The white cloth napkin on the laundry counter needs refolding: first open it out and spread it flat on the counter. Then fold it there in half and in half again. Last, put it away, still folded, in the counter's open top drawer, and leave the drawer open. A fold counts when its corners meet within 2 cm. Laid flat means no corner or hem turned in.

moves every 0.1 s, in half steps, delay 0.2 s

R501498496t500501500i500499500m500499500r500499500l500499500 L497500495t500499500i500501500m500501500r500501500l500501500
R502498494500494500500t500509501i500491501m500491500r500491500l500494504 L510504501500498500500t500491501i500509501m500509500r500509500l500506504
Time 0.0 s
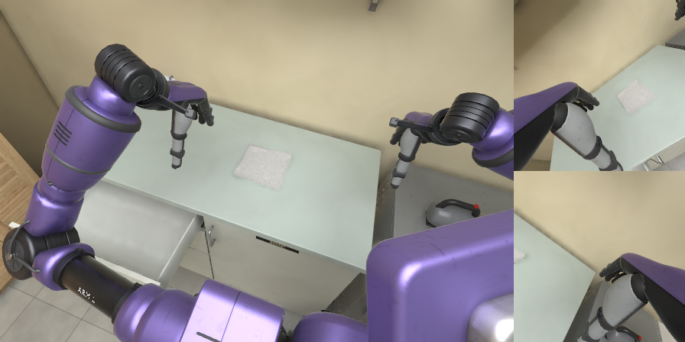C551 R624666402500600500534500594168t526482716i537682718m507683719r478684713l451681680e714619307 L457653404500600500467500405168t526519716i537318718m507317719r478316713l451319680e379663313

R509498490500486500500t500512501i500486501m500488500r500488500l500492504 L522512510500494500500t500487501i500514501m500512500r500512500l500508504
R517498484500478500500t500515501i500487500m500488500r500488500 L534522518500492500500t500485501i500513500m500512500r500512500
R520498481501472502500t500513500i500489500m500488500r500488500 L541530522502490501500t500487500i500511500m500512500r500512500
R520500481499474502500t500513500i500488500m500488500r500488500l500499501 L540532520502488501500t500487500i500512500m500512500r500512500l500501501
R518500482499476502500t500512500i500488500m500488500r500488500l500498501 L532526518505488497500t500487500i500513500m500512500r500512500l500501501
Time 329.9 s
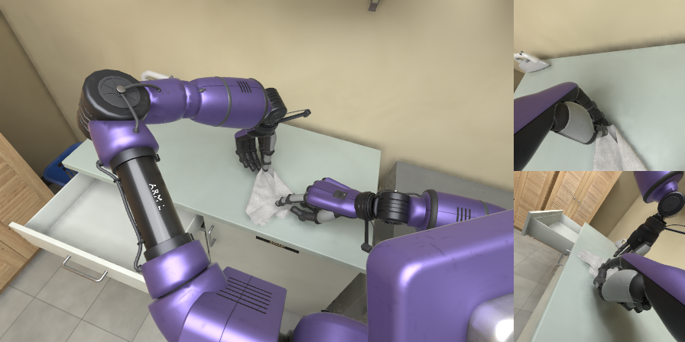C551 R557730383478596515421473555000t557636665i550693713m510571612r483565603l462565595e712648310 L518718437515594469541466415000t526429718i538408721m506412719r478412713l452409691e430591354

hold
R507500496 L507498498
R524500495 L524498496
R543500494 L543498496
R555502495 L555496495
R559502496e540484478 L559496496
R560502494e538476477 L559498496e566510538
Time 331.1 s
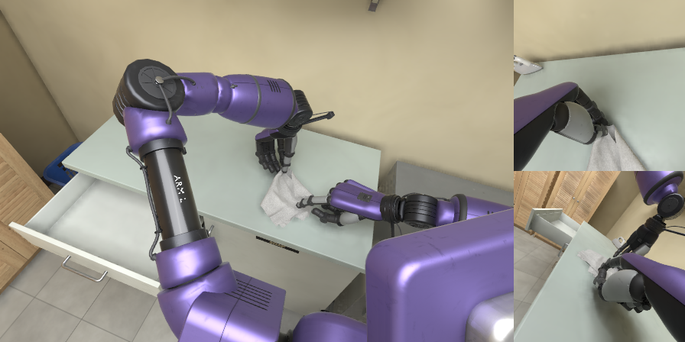C551 R578730381477596516421472555000t557636665i551692712m510571612r483565603l462565595e729644300 L539718436514594469541466415000t526429718i538408721m506412719r478412713l452409691e447588362

R558500494i500500501e527474479 L559498496e545544538
R555500495 L557498496e550540535
R555500495 L554500495e549536531
R549500495 L549498497e539544530
R539500495i499499500 L538498496e529554531
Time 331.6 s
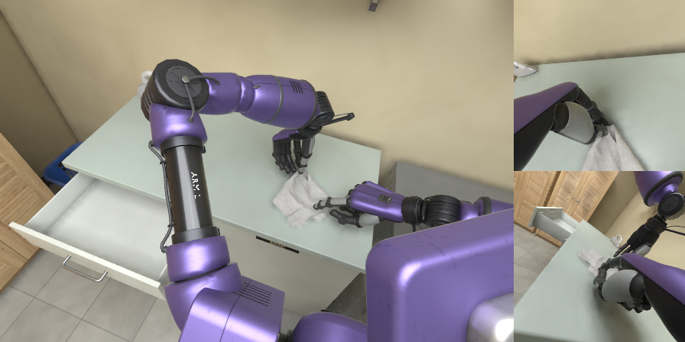C551 R595730380477596516421472555000t557636665i551693712m510571612r483565603l462565595e740640291 L555718435513594469541466415000t526429718i538408721m506412719r478412713l452409691e459590367

R524502495 L526500497e520548524
R509500496 Le516534517
hold
hold
Ri500498500
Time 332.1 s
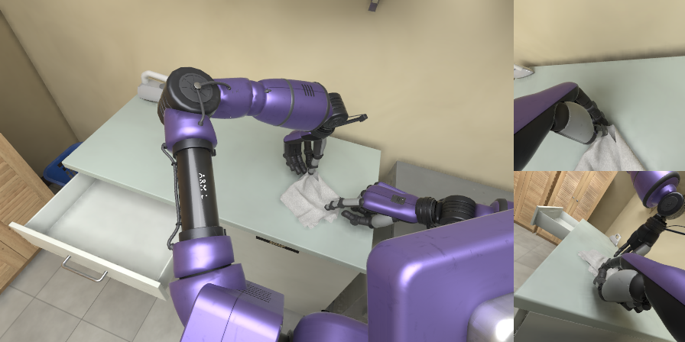C551 R604730380477596515421472555000t557636665i550693712m510571612r483565603l462565595e745638286 L565718434513594469541466415000t526429718i538408721m506412719r478412713l452409691e463597371

R499500498 L499498498501500498500
hold
hold
hold
Ri500499501
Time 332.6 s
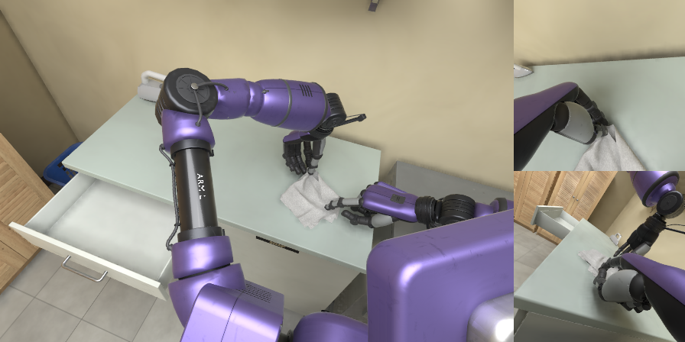C551 R604730380478596515421473555000t557636665i550693712m510571612r483565603l462565595e745637286 L564718434515594469540466415000t526429718i538408721m506412719r478412713l452409691e462597371

hold
R497498495
R498486499i500498501
R496472507
R494470519
R491480531i500501500
R491492539i500501499e471514527
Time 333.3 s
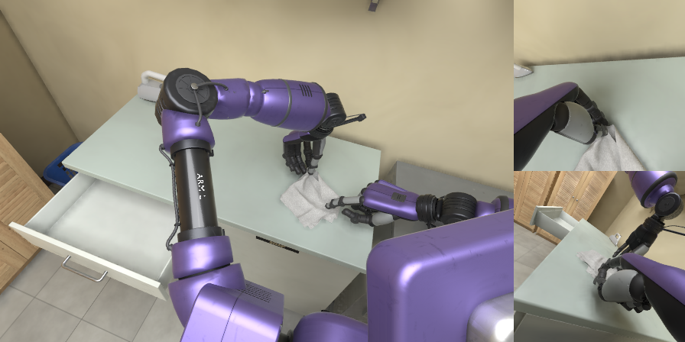C551 R604727381478596515421473555000t557636665i550691713m510571612r483565603l462565595e745636286 L565718435515594469540466415000t526429718i538408721m506412719r478412713l452409691e462597371

R494498544e471524527
R495506538e477536523
R499518525e480540519
R513518520e494540507
R527510520e505542497
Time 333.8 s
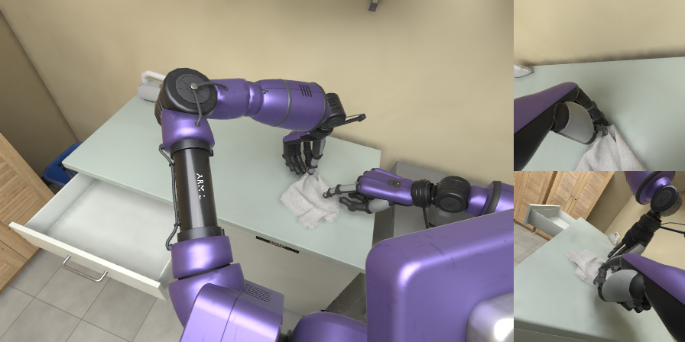C551 R603725392479597513420475555000t557637665i550692712m510571612r483565603l462565595e739636292 L564718434515594469540466415000t526429718i538408721m506412719r478412713l452409691e462597371

R538504521e508544494
R540502522e508548494
R540498526e505546495
R541498524e503546497
R541498524e501542498 L501496498
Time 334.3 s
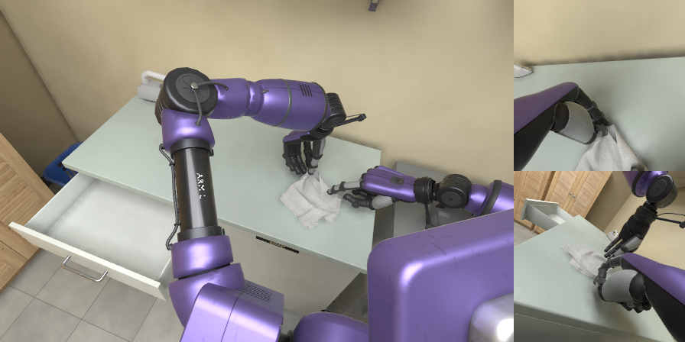C551 R610728399478597514420474555000t557637665i550692712m510571612r483565603l462565595e741641290 L565718435515594469540466415000t526429718i538408721m506412719r478412713l452409691e462597371

R541498524e498542499
R540500526e495538503
R540500526
R540500526
R539498524
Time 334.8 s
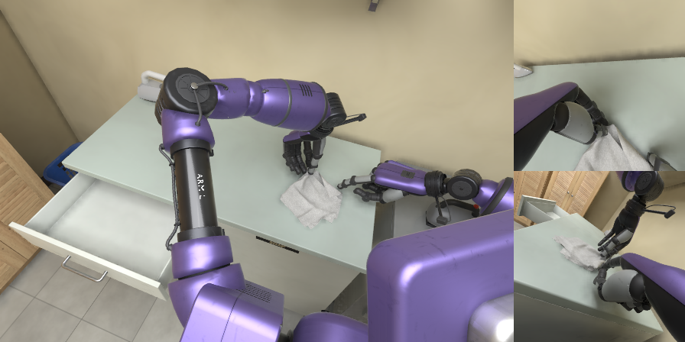C551 R622728406478596514420474555000t557636665i550692712m510571612r483565603l462565595e743647288 L565717435515594469540466415000t526429718i538408721m506412719r478412713l452409691e462597371

R539490517
R538480513
R536472506e498506501
R533466501e497498503
R529464492
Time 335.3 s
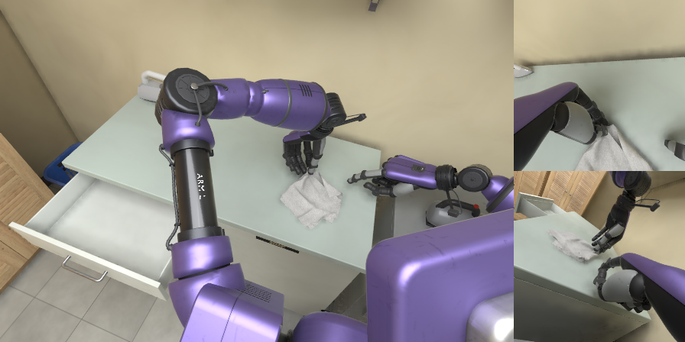C551 R633727412478596514421474555000t557636665i550692712m510571612r483565603l462565595e745652286 L565718435515594469540466415000t526429718i538408721m506412719r478412713l452409691e462597371

R524468482
R519474470
R515476461
R511476453
R513476454
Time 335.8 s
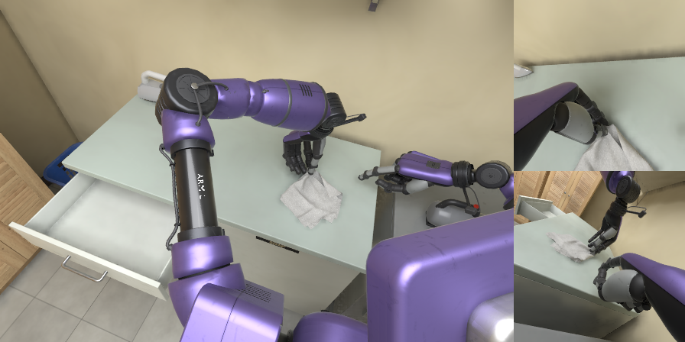C551 R641719409478596515421473555000t557636665i550692712m510571612r483565603l462565595e750647280 L565718435515594469540466415000t526429718i538408721m506412719r478412713l452409691e462597371

R513478456e510496488
R513478456
R510478457
R509480461
R507488475
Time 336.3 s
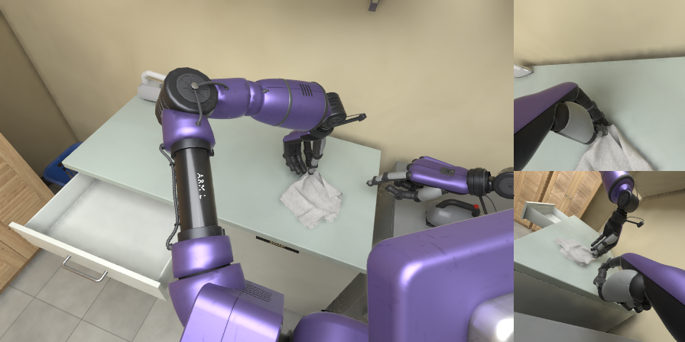C551 R644713397478596516421473555000t557637665i550692712m510571612r483565603l462565595e758642271 L565718435515594469540466415000t526429718i538408721m506412719r478412713l452409691e462597371

hold
hold
hold
hold
R499496498
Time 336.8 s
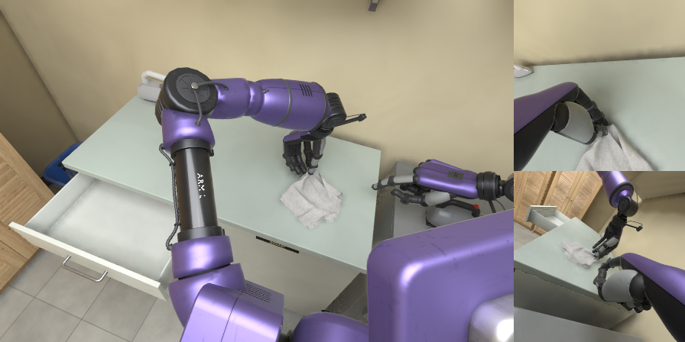C551 R646711392478596515421473555000t557636665i550692712m510571612r483565603l462565595e761642267 L565718435515594469540466415000t526429718i538408721m506412719r478412713l452409691e462597371

R499494498
R498494499
hold
hold
R501498498
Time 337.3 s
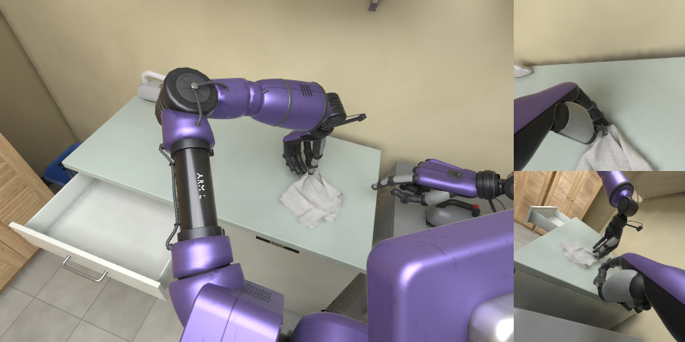C551 R645710392478597515421474555000t557636665i550692712m510571612r483565603l462565595e761641267 L565718435515594469540466415000t526429718i538408721m506412719r478412713l452409691e462597371

hold
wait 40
R495498496
R480502496
R459506497e476506535
R443510496e469502541
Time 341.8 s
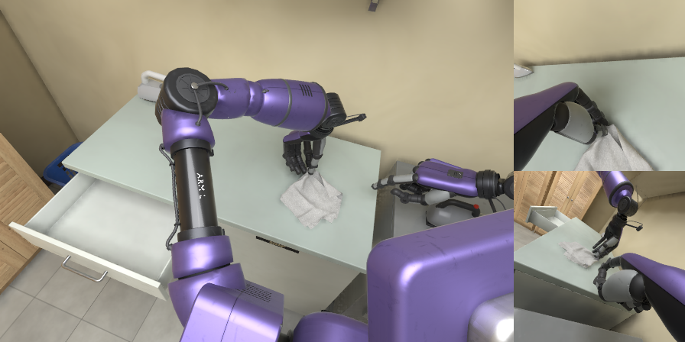C551 R645710392478596515421474555000t557636665i550692712m510571612r483565603l462565595e761641267 L565718435515594469540466415000t526429718i538408721m506412719r478412713l452409691e462597371

R433512495e466504544
R429510492e464506546
R427512492e462510547
R426510496e460506547
R427514494e458506546
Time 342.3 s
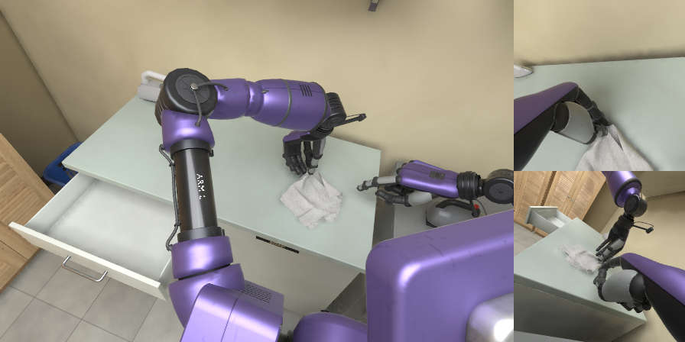C551 R631713391478597513421475555000t557636665i550692712m510571612r483565603l462565595e755638275 L565718434515594469540466415000t526429718i538408721m506412719r478412713l452409691e462597371

R427514494e458510544
R430516497e456518546
R437526503e456526544
R445530509e460530538
R458532509
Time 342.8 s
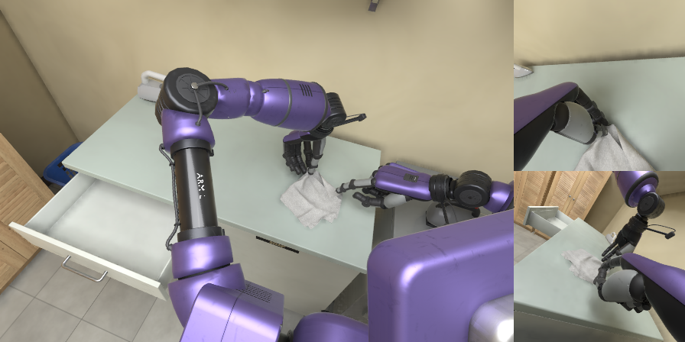C551 R612718391479597513421475555000t557636665i550692712m510571612r483565603l462565595e745635286 L565718434515594469540466415000t526429718i538408721m506412719r478412713l452409691e462597371

R471530506
R484526504
R496522501
R512512503
R523504507
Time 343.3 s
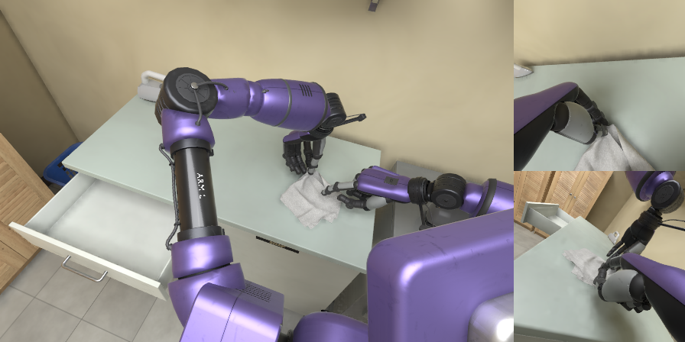C551 R602726395479597513420475555000t557636665i550692712m510571612r483565603l462565595e737638293 L565718435515594469540466415000t526429718i538408721m506412719r478412713l452409691e462597371

R526498510
R525500507
R525500507e502530499
R526500510e500528500
R530498513e500534500
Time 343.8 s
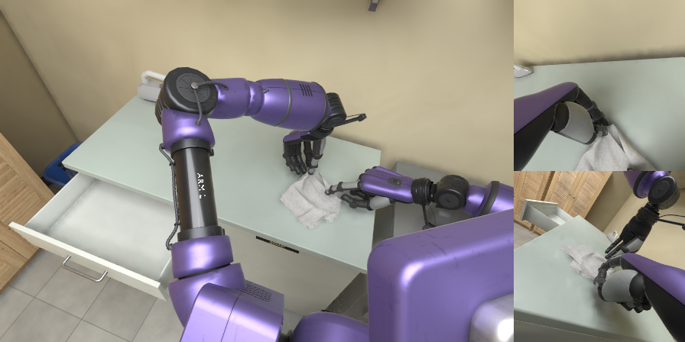C551 R607728397478596515421474555000t557636665i550692712m510571612r483565603l462565595e740642291 L565718435515594469540466415000t526429718i538408721m506412719r478412713l452409691e462597371

R531496515e498536501
R533500516e501538498
R534498518e498540499
R535500516e498540499
R532498518e495534503
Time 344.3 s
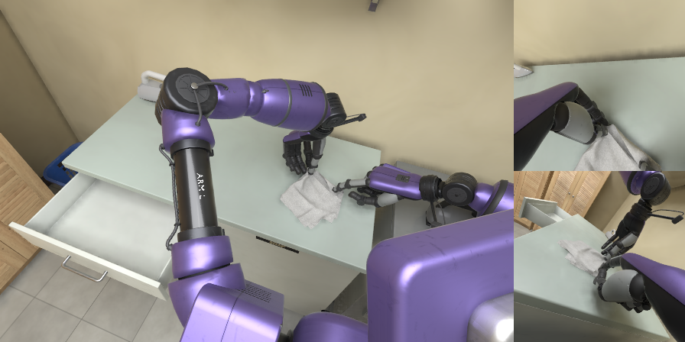C551 R616728401478596515421474555000t557637665i550692712m510571612r483565603l462565595e743645289 L565717435515594469540466415000t526429718i538408721m506412719r478412713l452409691e462597371

R532500518e492532506
R532500518e493532504
R535498516
R535496516
R535498516
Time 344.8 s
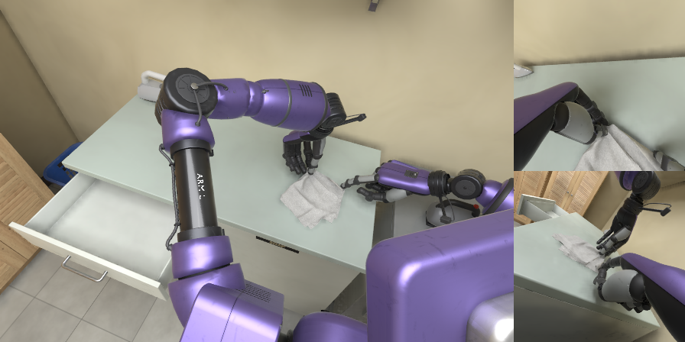C551 R625729406478596514420474555000t557636665i550692712m510571612r483565603l462565595e745649286 L565718435515594469540466415000t526429718i538408721m506412719r478412713l452409691e462597371

R532500518
R535498516
R535494516
R535494516e490516507
R532494513
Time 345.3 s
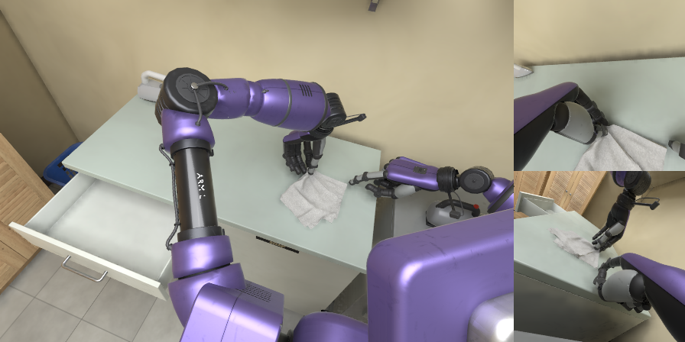C551 R635729411478596514420474555000t557636665i550692712m510571612r483565603l462565595e746654285 L565718435515594469540466415000t526429718i538408721m506412719r478412713l452409691e462597371

R526484505
R518472497
R515464492
R516464488
R515464469
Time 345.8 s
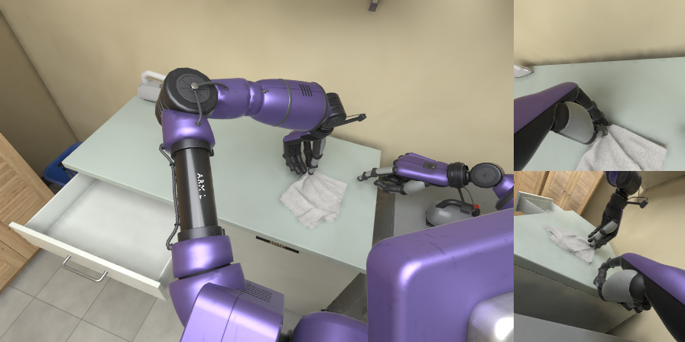C551 R643726414478596515421473555000t557636665i550692712m510571612r483565603l462565595e748653283 L565718435515594469540466415000t526429718i538408721m506412719r478412713l452409691e462597371

R512464449e518488482
R509462438e525486472
R510462436e522490473
R512466437e520494474
R512468443
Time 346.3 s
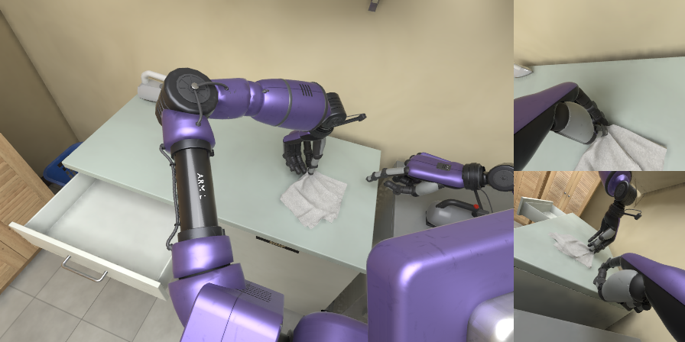C551 R647716405478596516421473555000t557636665i550692712m510571612r483565603l462565595e755647275 L565718434515594469540466415000t526429718i538408721m506412719r478412713l452409691e462597371

R506480464
hold
R498502499
hold
hold
